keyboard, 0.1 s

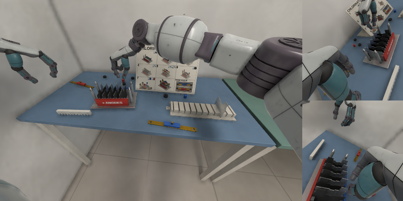R -174 268 535, -13 99 -2, -96 -12 26, 2, tips 22 42 153, 24 74 155, 9 55 93. L -506 221 433, 0 100 0, -60 0 -80, 50, tips 22 -23 153, 30 -93 154, 6 -93 154. Camera 426, 0 65 76, 100 0 0

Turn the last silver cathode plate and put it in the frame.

R> d11 r3 s4 e4 l1
